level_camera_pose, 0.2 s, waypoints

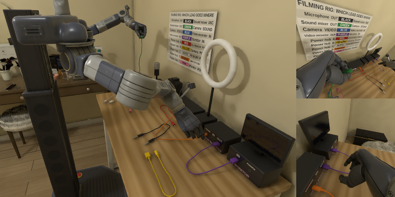R 219 462 629, 48 87 14, 29 0 -96, 17, tips 15 24 124, 15 69 125, 6 43 74, -10 40 66, -21 39 59. L -41 136 1248, 10 64 -76, -99 0 -12, 0, tips 16 -36 125, 16 -58 125, 6 -45 62, -10 -42 56, -22 -42 51. Base. Camera 567, 0 43 91, 100 0 0
R555615407548587514529500404017t500500500i500500500m500500500r500500500l500500500 L490534562510564424401500488000t500500500i500500500m500500500r500500500l500500500 B500500500

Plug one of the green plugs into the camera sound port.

R555616407t501500500m500500499 L490534562510564424401501488001t502477491i504520491l501500501
